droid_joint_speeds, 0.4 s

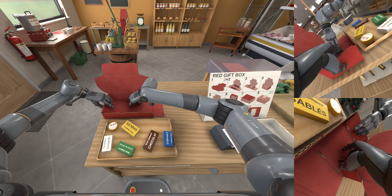R joints 63 34 -71 94 65 -52 -28, 588 62 849, 35 -11 -93, -5 99 -14, 24, tips 17 37 124, 29 105 123, 6 50 114, -15 79 121. L joints 38 67 -51 66 -45 74 79, 548 283 863, 1 -25 -97, -4 97 -25, 35, tips 19 -42 121, 29 -106 124, 6 -82 128, -16 -81 123. Torso joints 625. Base. Head 0 46. Camera 128 -1 1381, 70 0 -72, 0 -100 0

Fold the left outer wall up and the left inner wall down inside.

[0.00, 0.00, 0.00, 0.00, 0.00, 0.00, 0.00, 0.91, 0.000, 0.000, 0.000, 0.000, 0.000, 0.000, 0.000, 0.000, 0.000, 0.000, 0.000, 0.000, 0.17, 0.09, -0.13, 0.17, -0.31, -0.11, 0.29, 0.61, -0.012, 0.021, 0.012, 0.000, 0.000, 0.000, 0.000, 0.000, 0.000, 0.000, 0.000, 0.000, 0.000, 0.000, 0.000, 0.000, 0.00, 0.00]
